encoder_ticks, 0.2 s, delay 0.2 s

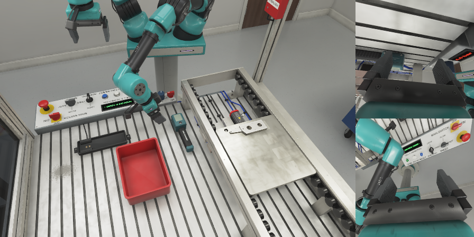R joints -12 26 79 -20 80 16, 636 -280 379, 0 0 -100, 0 -100 0, 94. L joints -31 74 60 -35 81 -30, 707 -75 53, -10 43 -90, -98 -21 0, 94. Camera 1389 -62 816, -64 7 -77, 10 100 1
1914,2341,2950,1821,2955,2232,94,1699,2887,2725,1655,2972,1711,94

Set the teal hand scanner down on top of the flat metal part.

1914,2342,2950,1821,2955,2232,94,1720,2887,2646,1651,3029,1661,94
